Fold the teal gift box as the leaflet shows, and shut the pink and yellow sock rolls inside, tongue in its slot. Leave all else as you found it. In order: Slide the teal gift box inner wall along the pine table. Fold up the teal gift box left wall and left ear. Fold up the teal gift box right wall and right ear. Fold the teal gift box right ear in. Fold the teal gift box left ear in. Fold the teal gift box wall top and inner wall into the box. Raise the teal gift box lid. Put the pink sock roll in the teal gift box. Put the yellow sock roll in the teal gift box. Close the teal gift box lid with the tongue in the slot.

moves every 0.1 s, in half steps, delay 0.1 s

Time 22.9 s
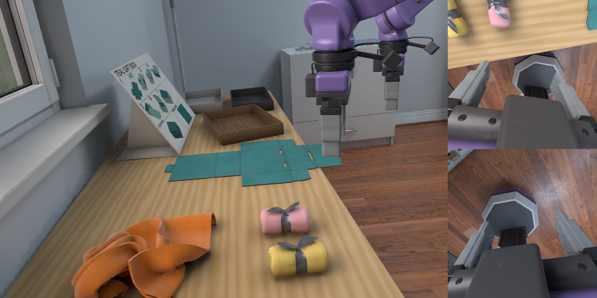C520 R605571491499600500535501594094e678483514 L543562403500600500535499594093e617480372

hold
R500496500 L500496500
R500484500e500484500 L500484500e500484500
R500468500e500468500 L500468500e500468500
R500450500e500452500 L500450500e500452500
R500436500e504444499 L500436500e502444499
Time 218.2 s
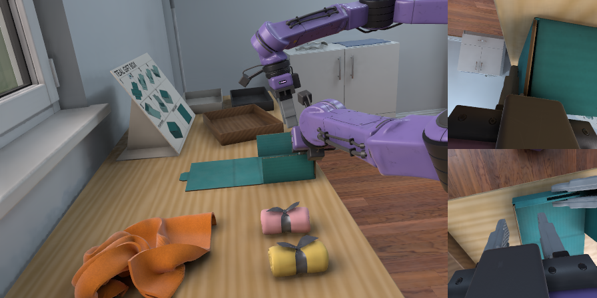C520 R536576481519598493500493400046e603513517 L543589465499558581400497501014e564542340

R494532493512500499500
R496536495510500499500e490520480
R498542499e494524487
R499546498e496528493
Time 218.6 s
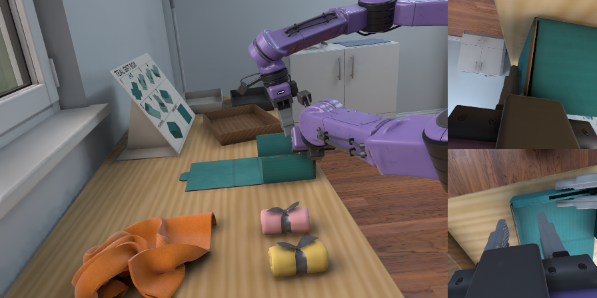C520 R535581480520598500500500400046e601516513 L543589465499558581400497500014e564542340

R504550499e499526498
R505546494e499522498
R507540494e502520501
R508530491
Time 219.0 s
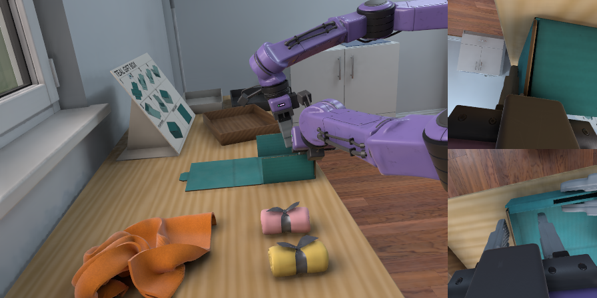C520 R535588480520598500500500400046e601519513 L543589465499558581400497500014e564542340

R510522491
R507514494
hold
hold
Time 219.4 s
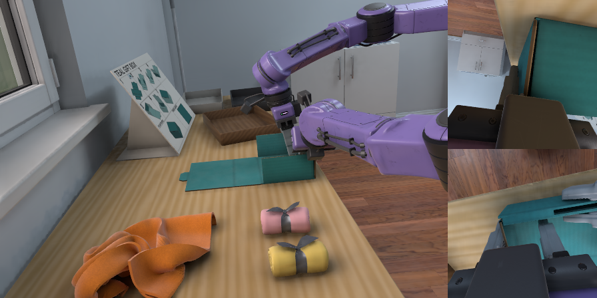C520 R536593478520598500500500400046e601521513 L543589465499558581400497500014e564542340

hold
hold
R504500501
R506500500
R509500502
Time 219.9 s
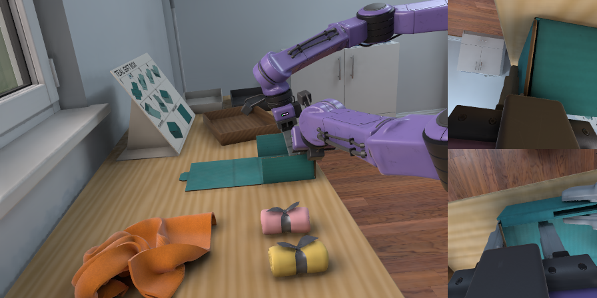C520 R537593478520598500500500400046e602521513 L543589465499558581400497500014e564542340

R508500500 L500500500500500500514
R508500500
R510500499
R508500500 L500500500500500500487
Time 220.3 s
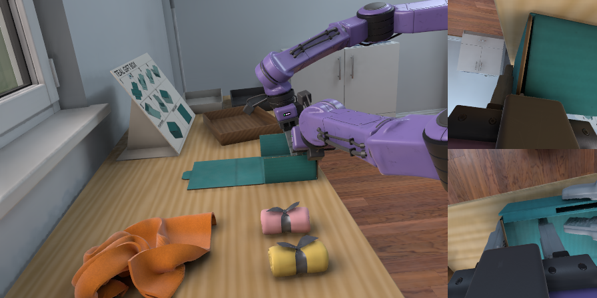C520 R538593479520598500500500400046e602521514 L543589465499558581400497500028e564542340

R508500500
R508502498
L498500501500500500497
R506502498
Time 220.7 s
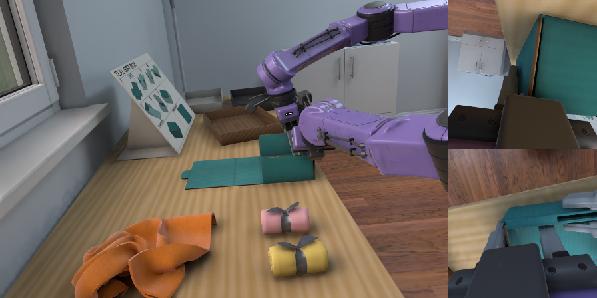C520 R539593478520598500499500400046e602520516 L543589465499558581400497501016e564542340

R504504501
L498500499500498500496
L498500499500498500509
L496500499
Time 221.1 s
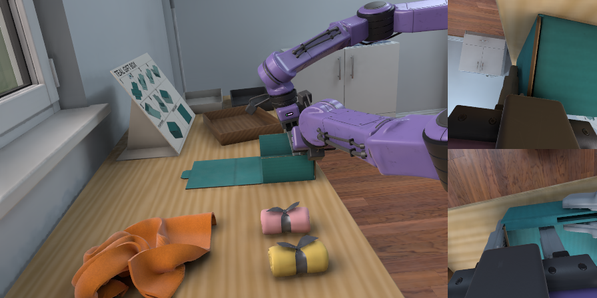C520 R539593479519598500499500400046e603520516 L543589465500558581400497502015e564542340

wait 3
L498500501
hold
hold
R502502499
R502504499
R502508499
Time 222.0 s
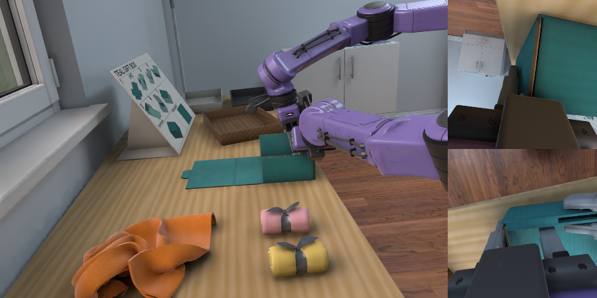C520 R539594479520598500499500400046e603520516 L543589465499558581400497501016e564542340

R502510499
R502514501
R501514502
R501516502
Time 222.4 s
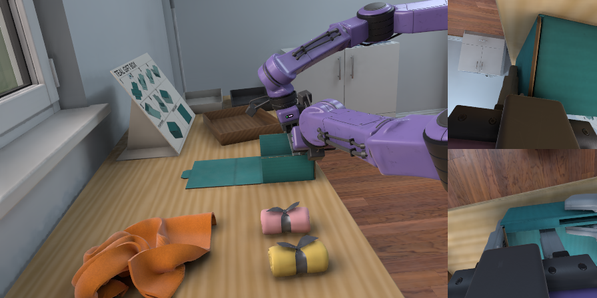C520 R539595479520598500499500400046e602521516 L543589465499558581400497501016e564542340

R500514500
R500512500
L498500501500498500515
L498500501500498500508
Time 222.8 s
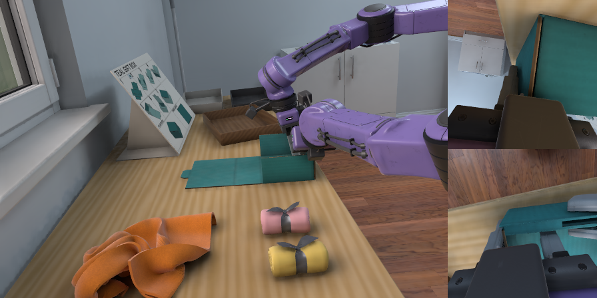C520 R539596479520598500499500400046e602522515 L543589465499558581400497501016e564542340

L498500501
L498496499
L496490495
L497484490
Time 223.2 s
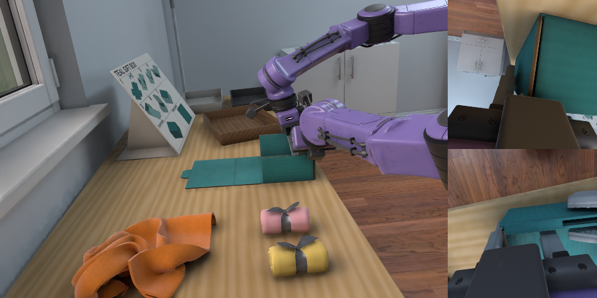C520 R539596479519598500500500400046e602522515 L543589465498558581400497500024e564542340

L500478485
L499474482
L500468477
L499466475
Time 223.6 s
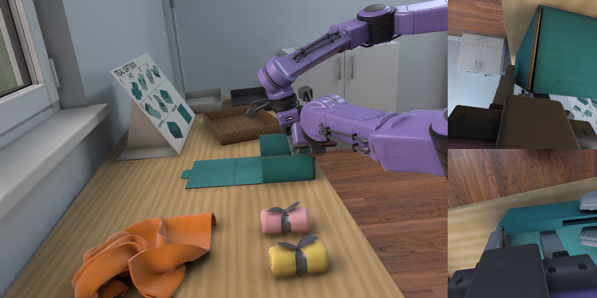C520 R539596479519598500500500400046e602522515 L543586463498558581400497500024e565540338

L499464473
L499466475
L501470475
L508480477
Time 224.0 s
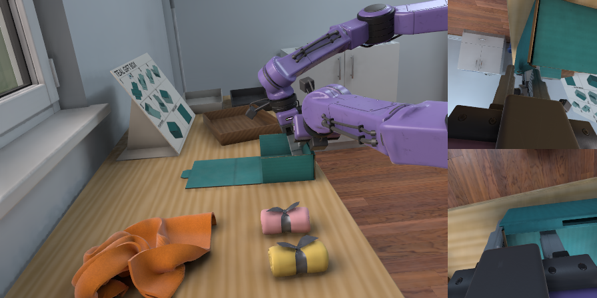C520 R539596479519598500500500400046e602522515 L543580458498558581400497500024e567536333

L514490477
L517498480
L515502485
L508502491
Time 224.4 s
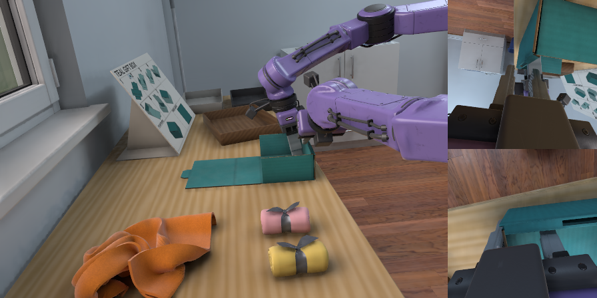C520 R539596479519598500500500400046e602522515 L545577455498558581400497500024e568535330

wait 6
L498502501
hold
hold
L498502501
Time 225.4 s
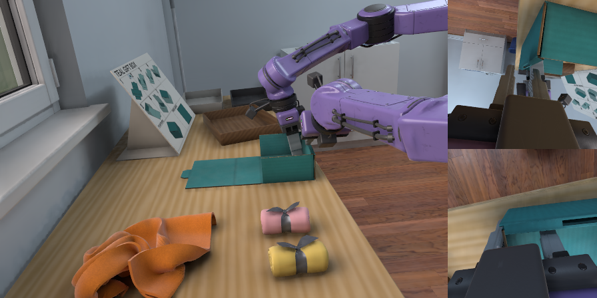C520 R539596479519598500500500400046e602522515 L546578454498558581400497500024e569535329

hold
L498504501
L498506501
L498508501
L498510501
L498510501
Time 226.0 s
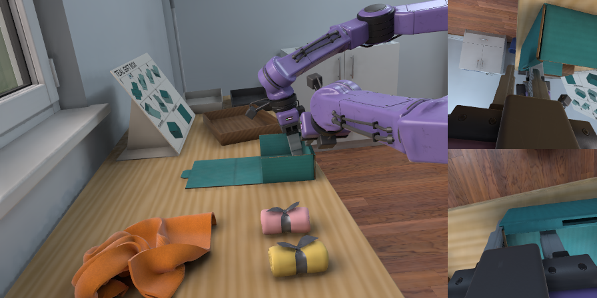C520 R539596479519598500500500400046e602522515 L546579454498558581400497500024e569535329

L500512500
L500512500
L500514500
L498516501
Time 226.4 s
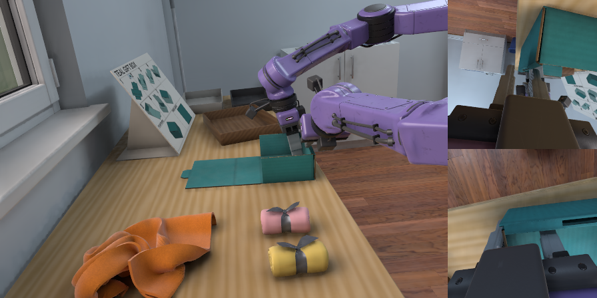C520 R539596479519598500499500400046e602522515 L546579454498558581400497500024e569535329

L498516501
L496516501
hold
hold
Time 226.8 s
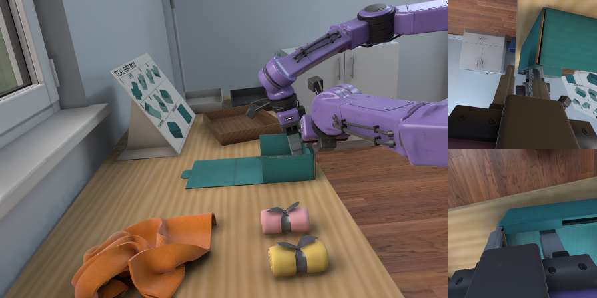C520 R539596479519598500499500400046e602522515 L546580454498557582400496500024e569536329

hold
L498518501
L500520500
L499522498
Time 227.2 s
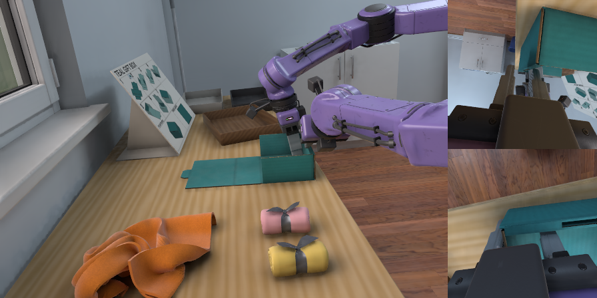C520 R539596479519598500499500400046e602522515 L546580454498557582400496500024e569536329

L499524498
L499526498
L498530499
hold
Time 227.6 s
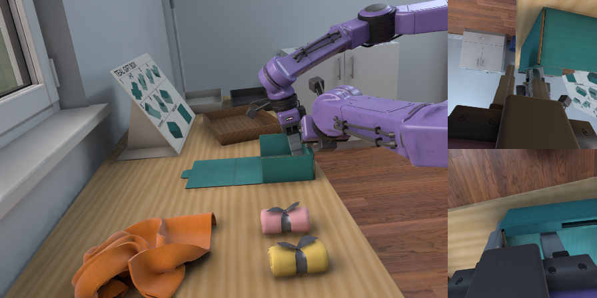C520 R539596479519598500499500400046e602522515 L546580454497557582400495500024e569536329

L498532499
L498532499494500493500e500514506
hold
hold
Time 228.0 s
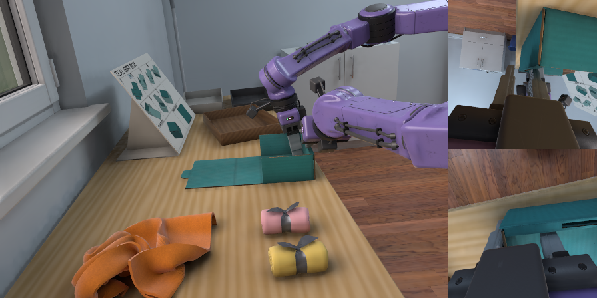C520 R539596479519598500499500400046e602522515 L546580454497556583400494501024e570537329

hold
hold
hold
hold
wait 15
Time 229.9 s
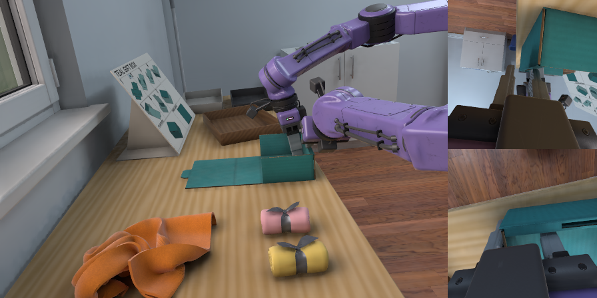C520 R539596479519598500499500400046e602522515 L546580454498556583400495501024e570537329

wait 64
R500506500
R498504501
R496500501
R492496502
R488492503
R487490504
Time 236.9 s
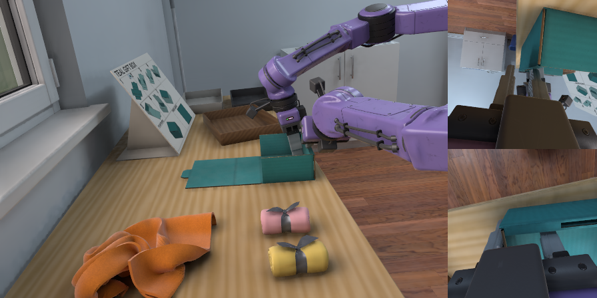C520 R539596479519598500499500400046e602522515 L546580454498556583400495501024e570537329

R486492502
R488494501
hold
R492500502 L496530499
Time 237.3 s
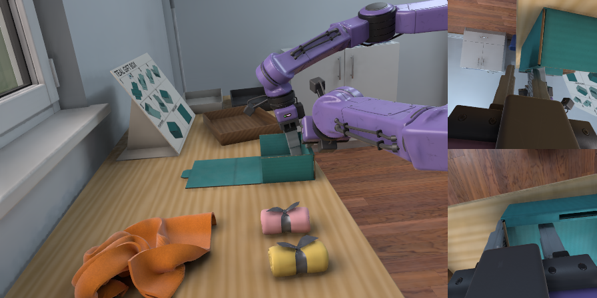C520 R538594479520598500500500400046e602521514 L546580454498556583400495501024e570537329

R494502502
L496526499
L496524499
L496520499
L498516499
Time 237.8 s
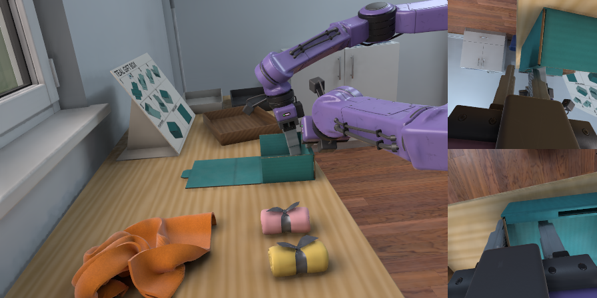C520 R537593479520598500500500400046e602521513 L546580454498556583400495501024e570537329

L496512499
L496508499
L496504499
L495502497
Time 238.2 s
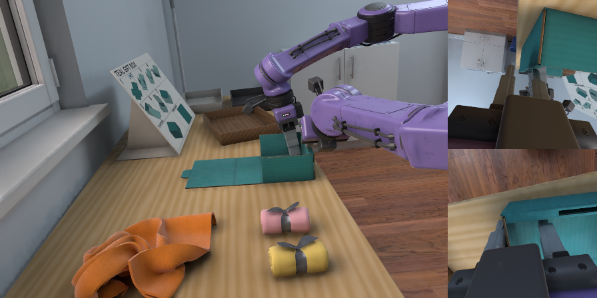C520 R537594479520598500500500400046e602521513 L546580454499557582400497501024e569536329

L496498499
L496494499
L498492501
L500490500
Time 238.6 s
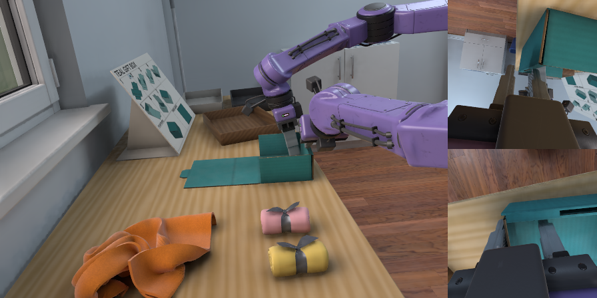C520 R537594479520598500500500400046e602521513 L545579454499558581400498501024e569536329

L500492500
L500494500
hold
hold
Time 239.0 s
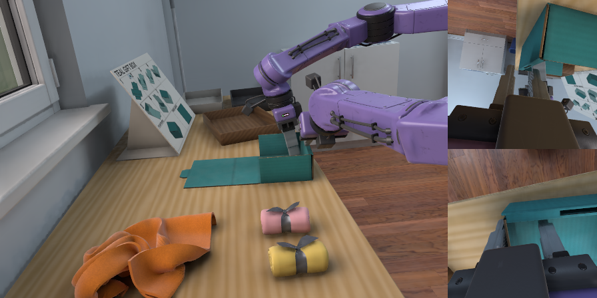C520 R537594479520598500500500400046e602521513 L545578454499558581400498501024e569535329

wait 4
L502500499
hold
hold
hold
R499496502 L497500503500502500506
R498490507 L493502506501506502500
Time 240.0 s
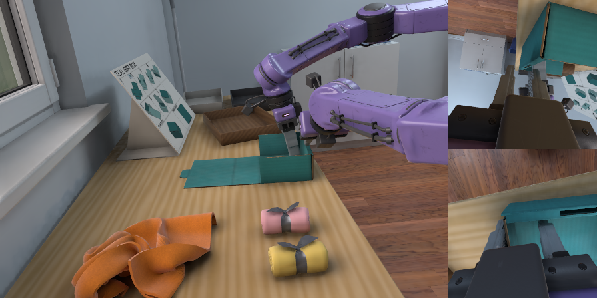C520 R537594479520598500500500400046e602521513 L546578454499558581400498501024e569535329

R495480512 L490500507501508502500
R496470516 L488502508501510502500
R496462516 L488500508501510502500
R496456514 L488502508501508502500
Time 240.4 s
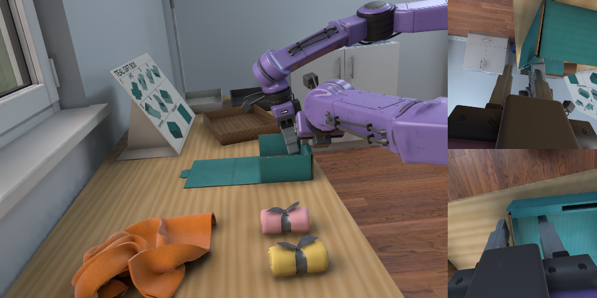C520 R536591480520598500500500400046e602520514 L544578455502558581400497504030e568536330

R495452510 L491506507501506502500
R494450508e501484502 L493510506
R494452508 L496516509
R495456506 L499520513
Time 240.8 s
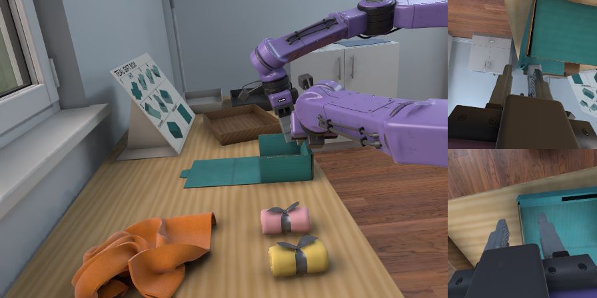C520 R535584482520598500500500400046e602516515 L543579456504558581400496508030e567536332

R497466505 L501528516
R499474504500500500489 L499532519
R502482506499504498500 L500532523
R502488508499510496500 L498532523
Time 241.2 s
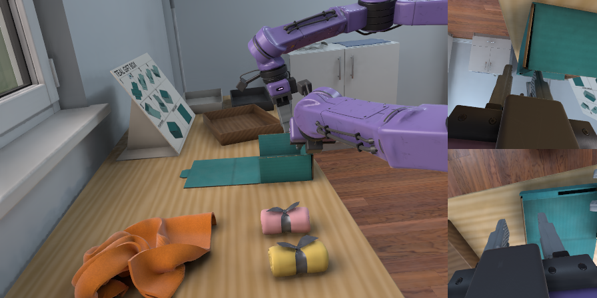C520 R535578483520598500500500400046e602514515 L542583458504558581400496508030e566538335

R503490512496518493500 L500530523
R504488513493524490500 L501528518
R506484515492530488500 L502522516
R507482517492536486500 L503516512500500500487
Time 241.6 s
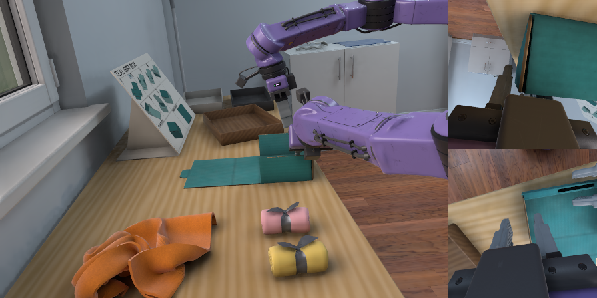C520 R535575485524597496490498401035e602513515 L542588462504558581400496508030e565541339

R507482519491540484500
R507482519489542482500 L501504504500500500470
R506480519489542482500
R506480519489540484500
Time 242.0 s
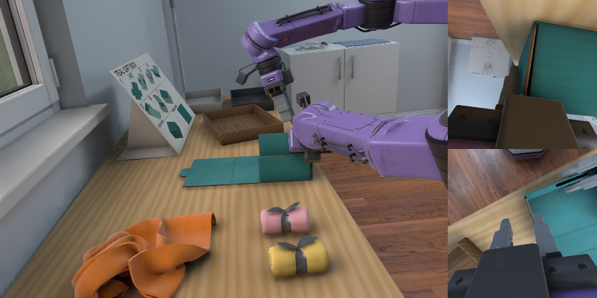C520 R536573488529595487471495404035e603512515 L543589463504558581400496508014e565542340

R504484520489540484500
R503486518489538484500
R501492512492528488500
hold
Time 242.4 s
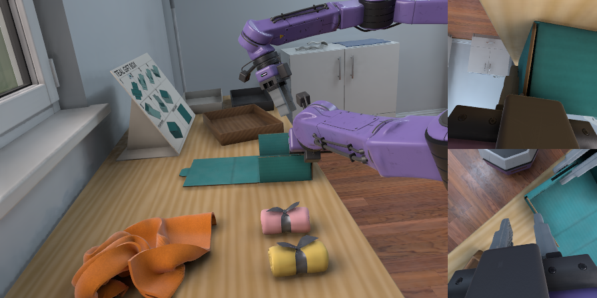C520 R537570491533591474450493414035e603513516 L543589463504558581400496508014e565542340

hold
hold
hold
R499498502497514497500 L502500499499500504500
